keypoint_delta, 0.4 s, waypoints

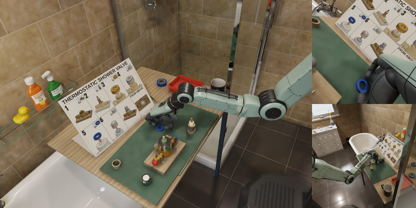R -51 852 816, 0 100 0, -91 0 41, 27, tips 22 24 129, 22 88 130, 8 53 87, -13 48 78. Camera 1691, -6 65 76, 100 9 0

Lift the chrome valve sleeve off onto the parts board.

R500461500505500498497500502t500500500i500500500m500500502r500500501
